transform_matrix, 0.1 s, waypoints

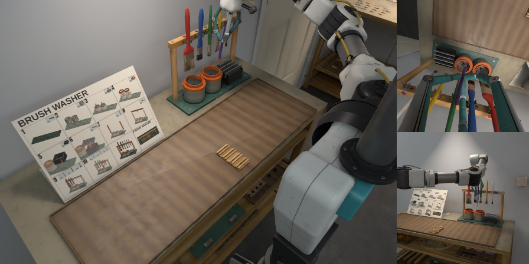R 656 -437 278, 22 -5 -97, 27 96 1, 5, tips 0 -10 199, 7 5 199, -7 4 199. Base. Camera -30 387 851, 49 -50 -72, -70 -71 2
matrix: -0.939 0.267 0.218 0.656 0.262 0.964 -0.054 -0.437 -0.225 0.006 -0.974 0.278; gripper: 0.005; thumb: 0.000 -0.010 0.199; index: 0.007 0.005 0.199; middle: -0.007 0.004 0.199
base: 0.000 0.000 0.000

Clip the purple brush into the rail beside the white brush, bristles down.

matrix: -0.889 0.441 0.123 0.647 0.432 0.897 -0.091 -0.439 -0.150 -0.028 -0.988 0.309; gripper: 0.000; thumb: 0.000 -0.006 0.198; index: 0.004 0.003 0.197; middle: -0.003 0.000 0.197
base: 0.000 0.001 0.000
